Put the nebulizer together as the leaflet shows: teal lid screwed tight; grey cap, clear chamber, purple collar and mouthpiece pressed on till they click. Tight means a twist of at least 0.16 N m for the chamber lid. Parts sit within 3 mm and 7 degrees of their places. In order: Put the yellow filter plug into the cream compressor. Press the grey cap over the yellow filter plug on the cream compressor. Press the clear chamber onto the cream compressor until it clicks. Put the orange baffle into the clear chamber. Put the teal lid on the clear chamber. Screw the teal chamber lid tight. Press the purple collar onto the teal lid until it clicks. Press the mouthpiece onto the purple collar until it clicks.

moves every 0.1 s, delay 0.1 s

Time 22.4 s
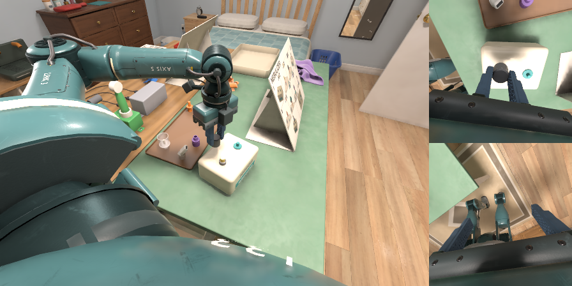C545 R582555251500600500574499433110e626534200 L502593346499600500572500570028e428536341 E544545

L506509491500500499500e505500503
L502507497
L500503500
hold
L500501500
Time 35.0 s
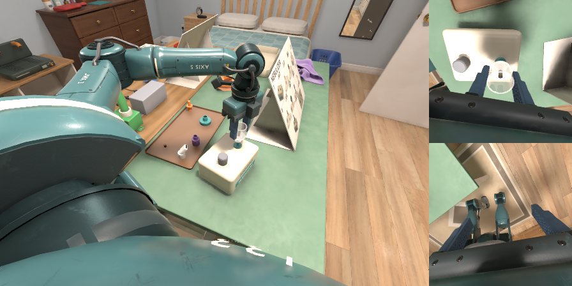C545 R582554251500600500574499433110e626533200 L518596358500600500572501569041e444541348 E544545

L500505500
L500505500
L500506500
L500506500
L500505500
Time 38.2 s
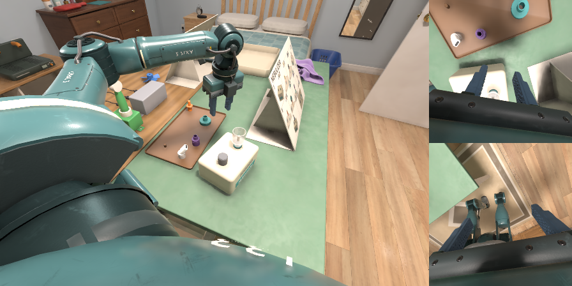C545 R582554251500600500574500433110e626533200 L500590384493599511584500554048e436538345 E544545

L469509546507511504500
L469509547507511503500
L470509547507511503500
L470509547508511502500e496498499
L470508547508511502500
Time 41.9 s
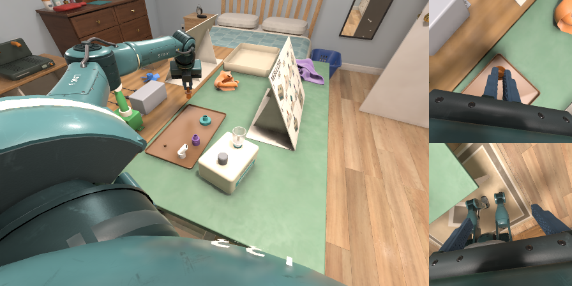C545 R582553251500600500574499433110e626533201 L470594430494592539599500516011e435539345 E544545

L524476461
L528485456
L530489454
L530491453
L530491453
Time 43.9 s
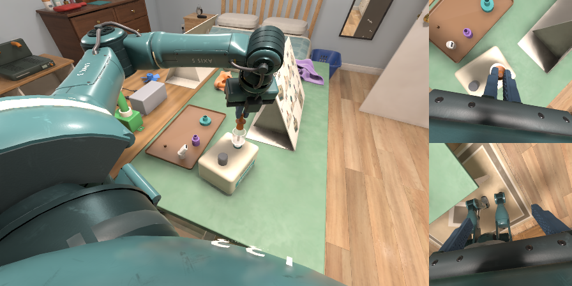C545 R582554251500600500574500433110e626533200 L518578359494592539599500517011e448534348 E544545

hold
L500501500
L500503500
L499505500
L499506499
L500506499
L500506500
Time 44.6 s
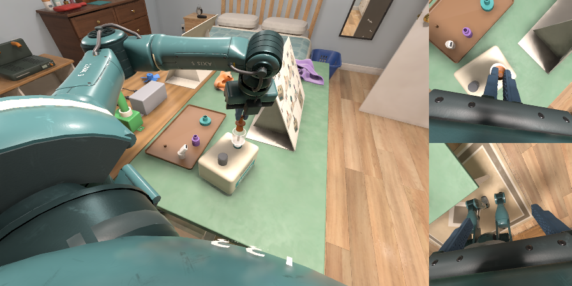C545 R582554251500600500574499433110e626533200 L518580359494592539599500517011e448535348 E544545

L500506500
L500506500
L500505500
L500506500
L500506500
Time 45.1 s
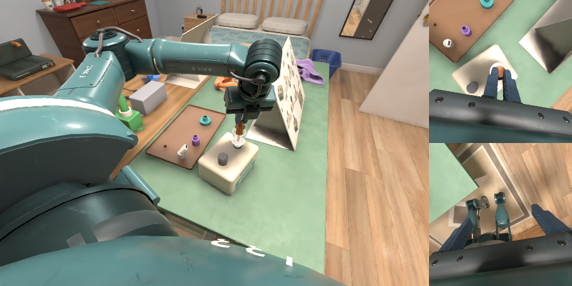C545 R582554251500600500574500433110e626533200 L518583359494592539599500517011e448536348 E544545

L500506500
L500505500
L500505500
L500505500
L500506500
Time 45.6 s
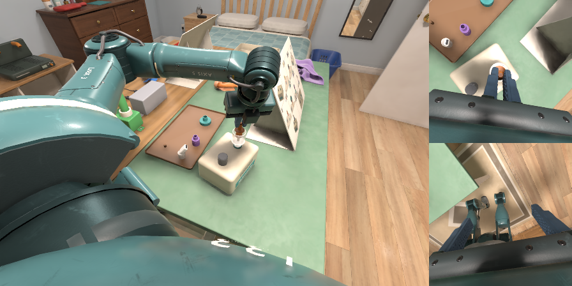C545 R582554251500600500574500433110e626533200 L518586359493592539599500517011e448537348 E544545

L500506500
L500506500
L500506500
L500506500
L500505500
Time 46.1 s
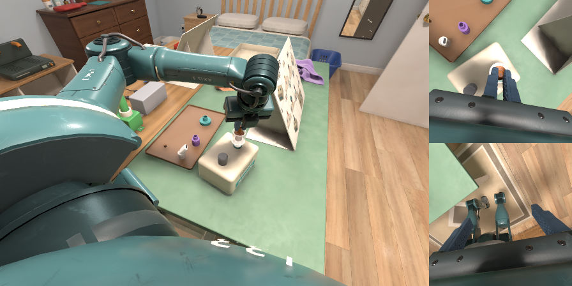C545 R582554251500600500574500433110e626533200 L518589359493592539599500517011e448538348 E544545

L500505500
L500504500
L500500500
hold
hold
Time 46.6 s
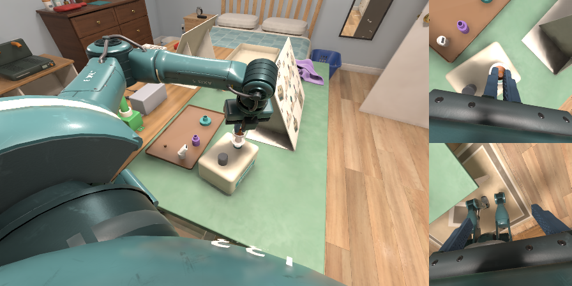C545 R582554251500600500574500433110e626533200 L518591359494592539599500517011e448539348 E544545

hold
hold
hold
L500500500500500500515
hold
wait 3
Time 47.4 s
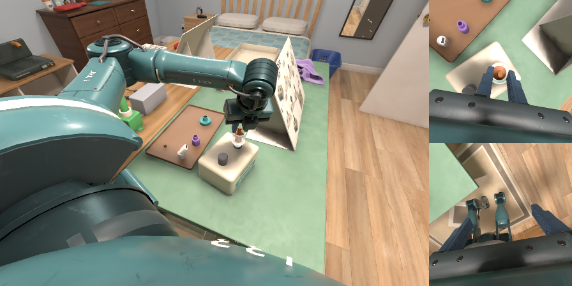C545 R582554251500600500574500433110e626533200 L518591359494592539599500517026e448539348 E544545

L500495500
L500489500500500500540
L496483508499500500540
L491481518498500500540
L484490530496500500540
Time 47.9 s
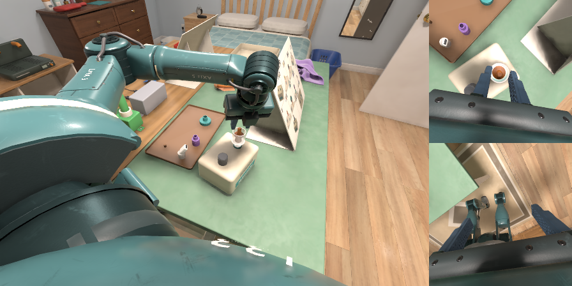C545 R582554251500600500574500433110e626533200 L517586361494592538599500516041e445537348 E544545

L480503539495500499540
L477511543494500499532
L477513544494500499500
L477513544495500499500
L477513544495500499500
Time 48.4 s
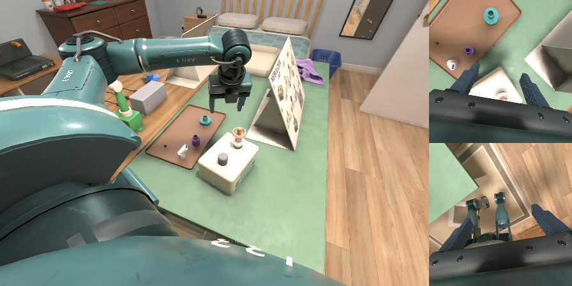C545 R582554251500600500574500433110e626533200 L505588382495596528599500517085e436538345 E544545

L477513543494500499500
L476514543494500499500
L478518541495500499500
L481526538495500500500
L487533529495500500500
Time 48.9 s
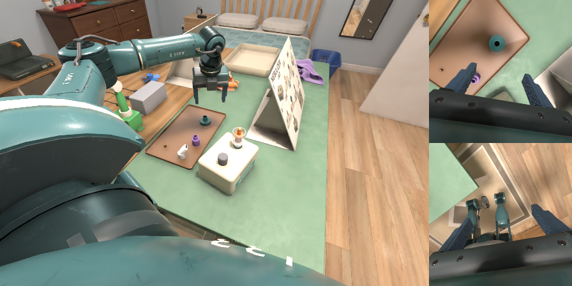C545 R582554251500600500574500433110e626533200 L492597405497598517599500517086e439541346 E544545

L492539519495500499500
L496534511496500499500
L498524505498500500500
L500512501
L501505499500500500500
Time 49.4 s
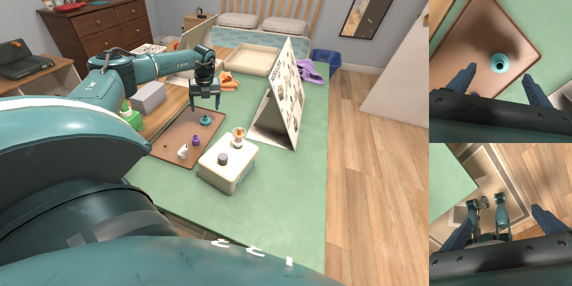C545 R582554250500600500574499433110e626533200 L488613413498599510599500516086e446546347 E544545

hold
hold
L500505500500500500484
L499511500500500500476
L499517499
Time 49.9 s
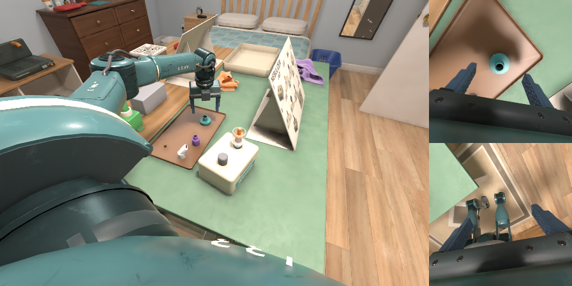C545 R582554251500600500574500433110e626533200 L488615413498599510599500517081e446547347 E544545

L499519499
L500519501
L500517501
L500514501
L500511501500500500496
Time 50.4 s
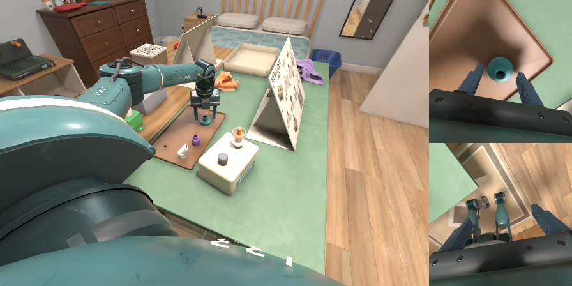C545 R582554250500600500574500433110e626533200 L488625413498599510599500517062e449551347 E544545

L500508501
L500504501
hold
hold
L500500500500500500460
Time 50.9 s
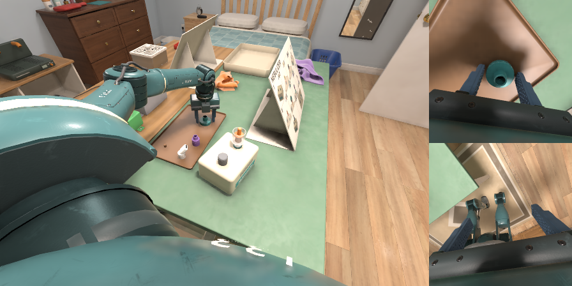C545 R582554251500600500574500433110e626533200 L488628413498599510599500517058e450552347 E544545

L500500500500500500460
L500500500500500500460
L500500500500500500490
L500500500500500500490
L500500500500500500490
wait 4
L500492500
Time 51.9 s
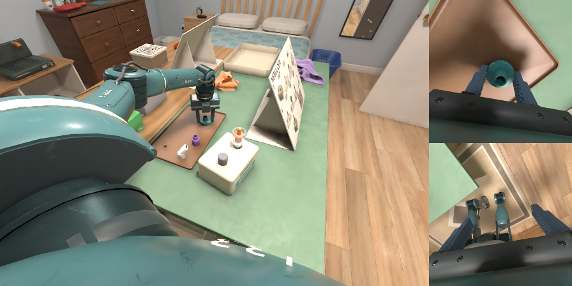C545 R582554251500600500574500433110e626533200 L488628413499599510599500517048e450552347 E544545

L500482500e494488501
L500467500
L500455499
L501448496
L504447492
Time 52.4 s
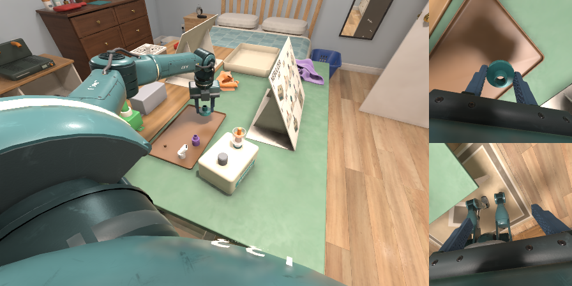C545 R582554250500600500574499433110e626533200 L488612413499599510599500516048e446546347 E544545

L509452482
L515460471
L521472461
L525482455
L526488452
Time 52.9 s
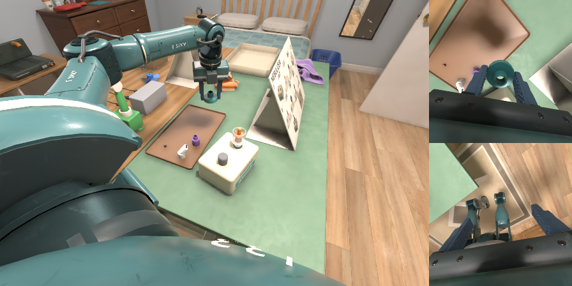C545 R582554251500600500574499433110e626533200 L497589396499599511599500516048e438538346 E544545

L527488451
L527488451
L527488452
L525489454e512494505
L523491459
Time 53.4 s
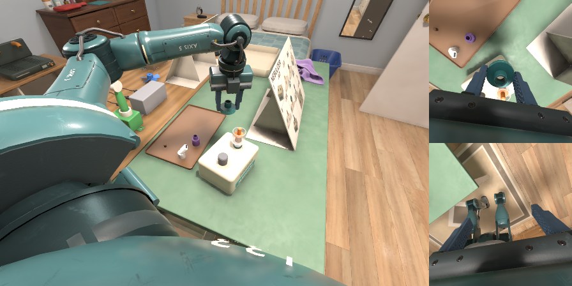C545 R582554251500600500574499433110e626533200 L511583373499599510599500516048e439537346 E544545

L517497469
L512504479
L506508490
L502507496
L500504499
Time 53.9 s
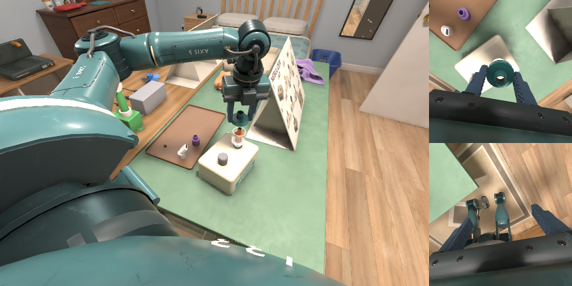C545 R582554251500600500574499433110e626533200 L518584361498600510599500516048e444536348 E544545

hold
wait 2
L500501499
L500502497
L500503496
L501503496
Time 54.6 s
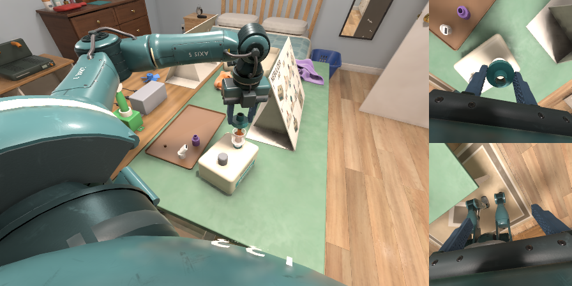C545 R582554250500600500574499433110e626533200 L518585360499600510599500516048e444537348 E544545

L501503496
L501504497
L500505499
L500506500
L500506500
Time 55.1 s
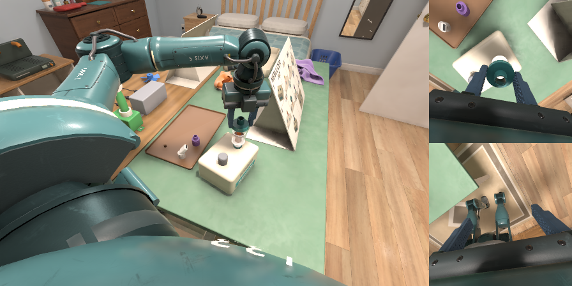C545 R582554250500600500574500433110e626533200 L518587359499600510599500516048e444537348 E544545

L500506500
L500506500
L500506500
L500506500
L500506500
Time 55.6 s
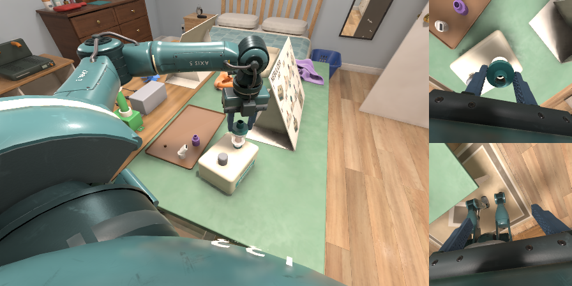C545 R582554251500600500574500433110e626533200 L518591359499600510599500516048e444538348 E544545

L500505500
L500505500
L500506500
L500500500
hold
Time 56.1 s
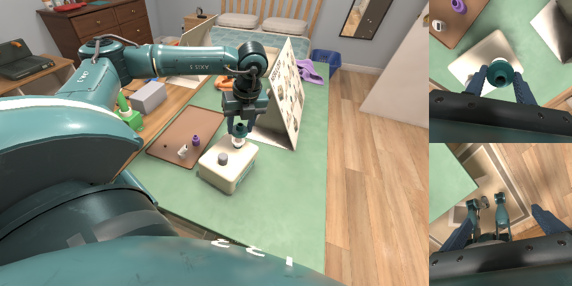C544 R582554251501600500574500433110e627533201 L518593359499600510599500516048e444539348 E544545

hold
hold
hold
hold
L500500500500500500516
hold
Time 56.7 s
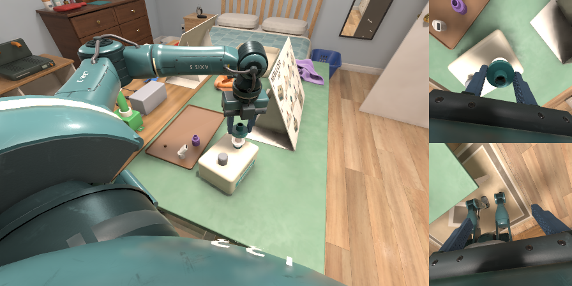C545 R582554251500600500574500433110e626533200 L518592359499600510599500516052e444539348 E544545

hold
hold
L500500500499500500500
L500500500495500499500
L500501499491498499500
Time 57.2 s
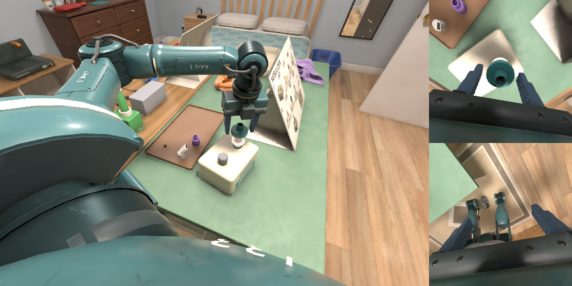C545 R582554251500600500574500433110e626533200 L518592359499600507599500516064e444539348 E544545

L500501499493489499500
L500501500497477500500
L500500500500464500500
L500500500501455500500
L500500500500451500500
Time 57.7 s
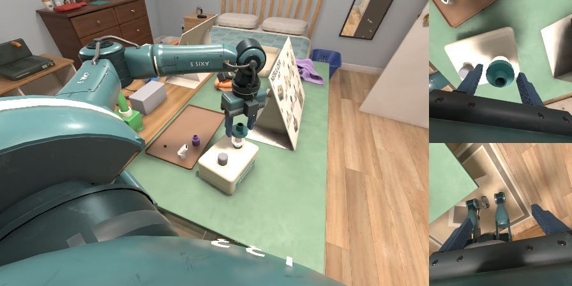C545 R582554251500600500574500433110e626533200 L518593359500600500578500562064e444540348 E544545

L500500500500449500500
L500500500501449500500e499498500
L500500500501450500500
L500500500500450500500
L500500500500449500500
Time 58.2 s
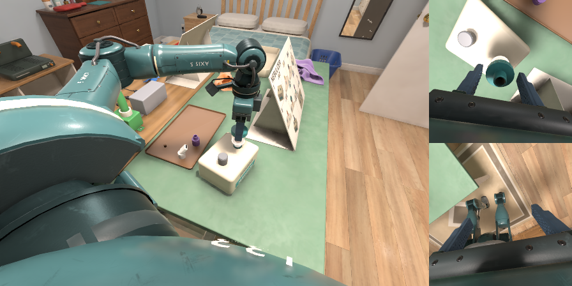C545 R582554251500600500574500433110e626533200 L518593359500600500495500600064e444540348 E544545

L500500500501450500500
L500500500501450500500
L500500500500449500500
L500500500500449500500e499498500
L500500500500450500500
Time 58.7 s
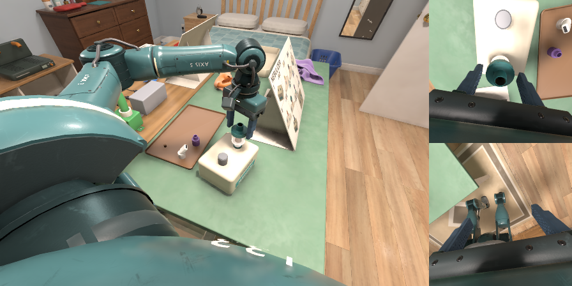C545 R582554250500600500574499433110e626533200 L518593359500600499416500554064e444541347 E544545

L500500500501450500500
L500500500501449500500
L500500500500449500500
L500500500500450500500
L500500500500450500500e500499500
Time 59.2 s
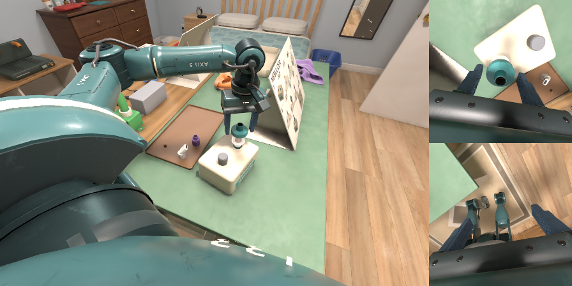C545 R582554251500600500574500433110e626533200 L518593359500600500404500473064e444541347 E544545

L501500500500449500500
L500500500500451500500
L500501499500460501500
L500500500500470500500
L500500500500483500500
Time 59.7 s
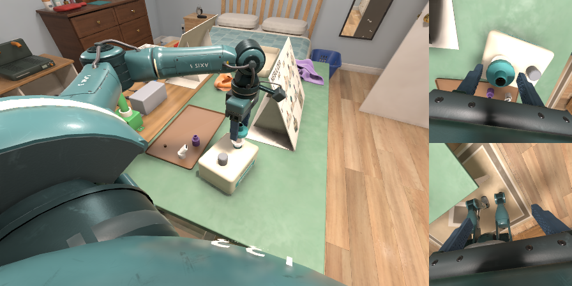C545 R582554251500600500574500433110e626533200 L518593359500600500460500408064e444542347 E544545

hold
L500500500
hold
L500500500500500500490
hold
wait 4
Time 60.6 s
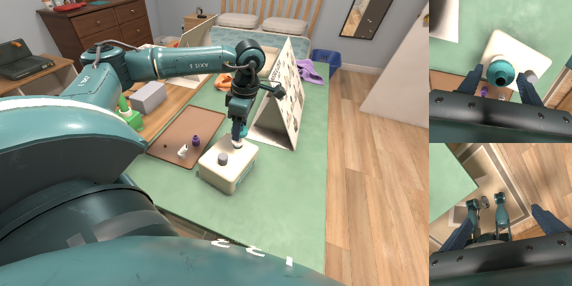C545 R582554251500600500574500433110e626533200 L518593359500600500465500406054e444542347 E544545

L500500500500501500460
L500500500500501500460
L500500500501500500490
L500500500500502500490
L501500500500511500490
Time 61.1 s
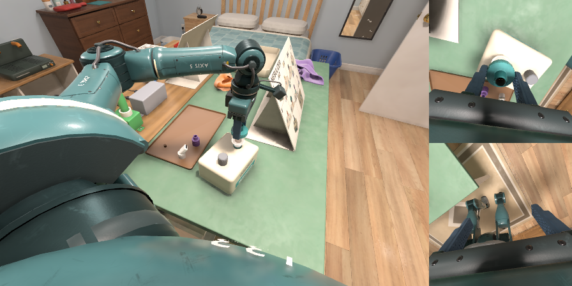C545 R582554251500600500574500433110e626533200 L518593359500600500464500407048e444542347 E544545

L501501500500523500500
L500501500500537500500e499497500
L500501500500548500500
L500501500500552500500
L500501500499553500500
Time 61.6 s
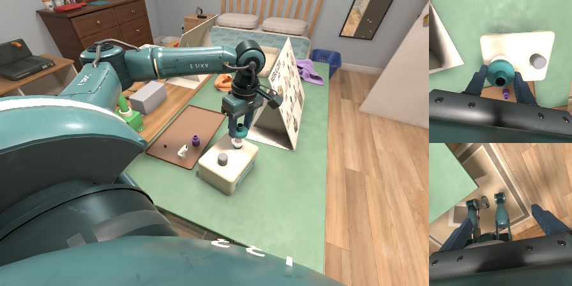C545 R582554251500600500574500433110e626533200 L518593359500600500412500453048e444541347 E544545

L500501500499554500500
L500501500500554500500
L500501500500553500500e499498500
L500501500499553500500
L500501500499554500500
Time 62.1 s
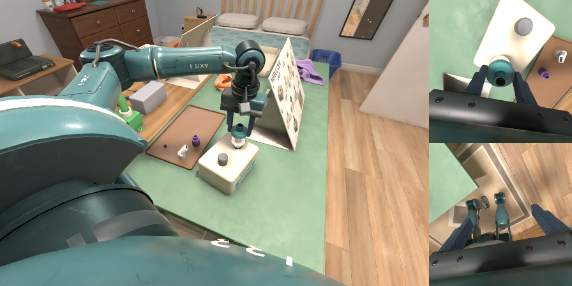C545 R582554251500600500574500433110e626533200 L518594359500600500413500549048e444541347 E544545

L500501500500554500500
L500501500500554500500
L500501500499553500500e500498500
L500501500499553500500
L500501500500554500500
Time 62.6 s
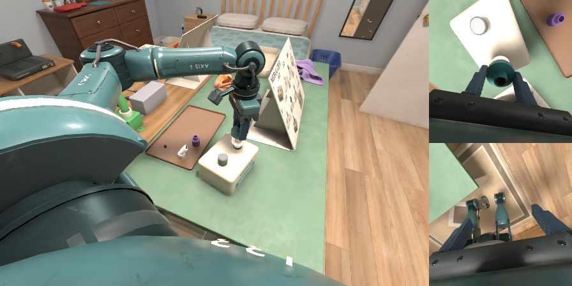C545 R582555251500600500574500433110e626534200 L518594359500600500484500599048e444542347 E544545

L500501500499554500500
L500501500499553500500
L500501500499553500500
L500501500499554500500e501496501
L500501500499554500500
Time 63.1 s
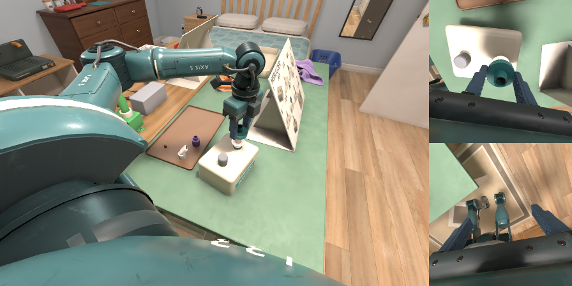C544 R582554251500600500574500433110e627533200 L518593359500600501581499559048e444540348 E544545

L500501500499553501500
L500501500499553501500
L500501500499554501500
L500501500499554501500
L500501500500553501500
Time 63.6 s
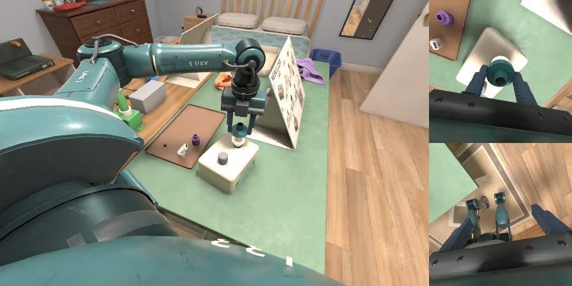C545 R582553251501600500574499433110e626533201 L518593359501600500596499473048e444539347 E544545

L500501500500554501500
L500501501500552501500e501498500
L500501500500542501500
L500501500500530501500
L500501500500517501500
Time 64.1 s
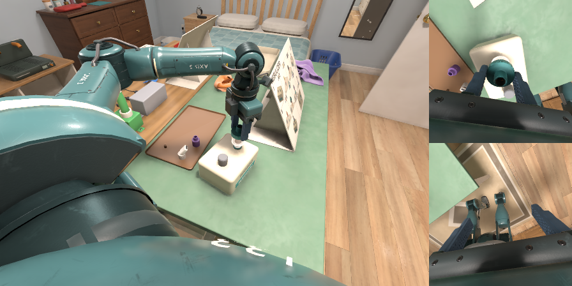C545 R582555251500600500574500433110e627534200 L518594359501600500536500407048e444541347 E544545

hold
hold
L500501500500500500515
L500501500500500500514
hold
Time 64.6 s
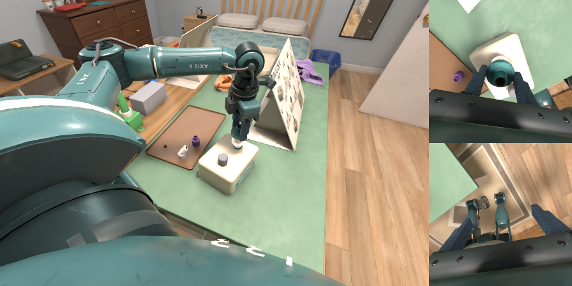C545 R582555251500600500574500433110e626534200 L518595358501600500531499405058e444541347 E544545

hold
L500499500501498501500
L501499500501488501500
L501499500500477500500
L500500501500464500500
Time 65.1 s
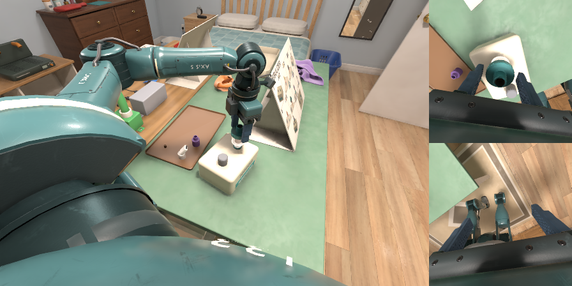C545 R582555251500600500574500433110e626534200 L519594358500600500547500412062e444541348 E544545

L499500501500453500500e498498500
L500500500500448500500
L500500500501448500500
L500500500501448500500
L500500500500447500500
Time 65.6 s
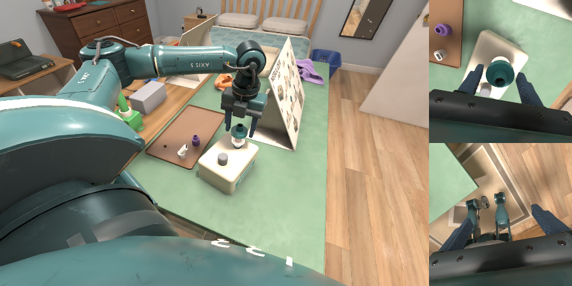C545 R582554250500600500574499433110e626533200 L518594359500600500599500485062e444540348 E544545

L500500500500447500500
L500500500500448500500e499498500
L500500500501448500500
L500500500501448500500
L500500499500448500500
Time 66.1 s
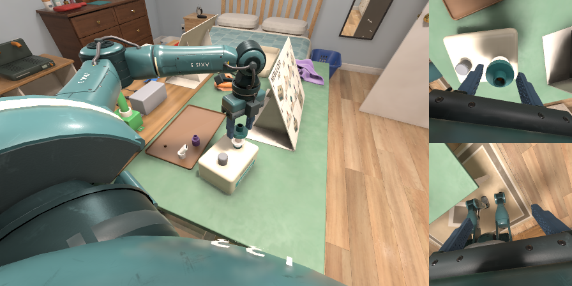C545 R582554251500600500574500433110e626533200 L518594359500600500567500574062e444540348 E544545

L500500500500448500500
L500500500500447500500
L500500500501447500500e499498500
L500500500501448500500
L500500500500448500500
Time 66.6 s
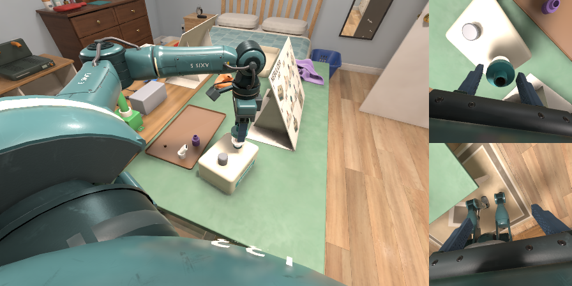C545 R582554250500600500574499433110e626533200 L519594359500600500476500597062e444540348 E544545

L500500500500447500500
L500500500501447500500
L500500500501448500500
L500500500500448500500
L500500500500447500500e499498500
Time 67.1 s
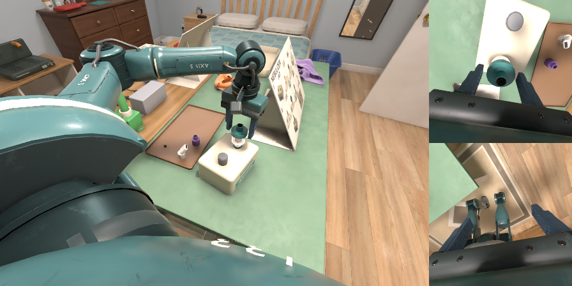C545 R582554251500600500574500433110e626533200 L518594359500600500406500534062e444541347 E544545

L500500500500448500500
L500500500500448500500
L500501500500449500500
L500500500500458501500
L500500500500470501500
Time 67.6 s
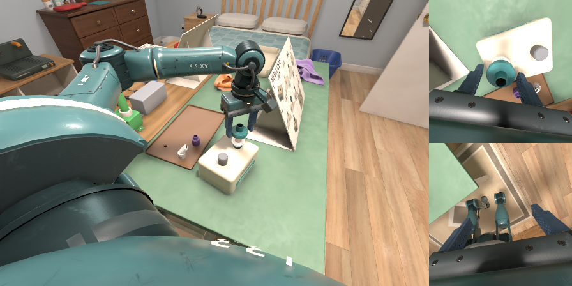C545 R582554251500600500574499433110e626533200 L518594359500600500416500446062e444542347 E544545

L500500500501484500500
hold
L500500500500499500500
hold
hold
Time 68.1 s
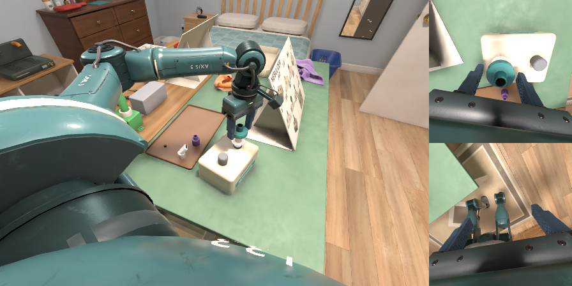C545 R582554251500600500574500433110e626533200 L518594359500600500425500434062e444542347 E544545

L500500500500500500492
L500499500500500500460
L500499500500501500460
L500500500500501500460
L500500500500500500490
